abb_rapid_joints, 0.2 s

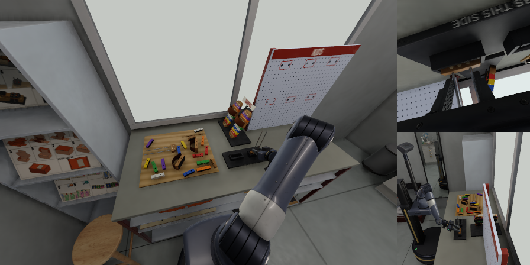R joints 54 62 86 100 43 38, 511 -374 74, 83 0 -56, 0 100 -1, 38. Torso joints 530. Base. Head -12 43. Camera 22 135 781, 72 -15 -68, -20 -98 0
MoveAbsJ [54.4,62.0,86.4,99.8,42.9,38.0], vmax, fine, tool0;
g_MoveTo 38.0;
Set_torso [530.1];
Set_base [0.0,0.0,0.0];
Set_head [-11.7,42.9];

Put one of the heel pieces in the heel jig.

MoveAbsJ [54.3,62.0,86.4,99.9,42.8,38.0], vmax, fine, tool0;
g_MoveTo 53.0;
Set_base [0.1,0.1,0.0];
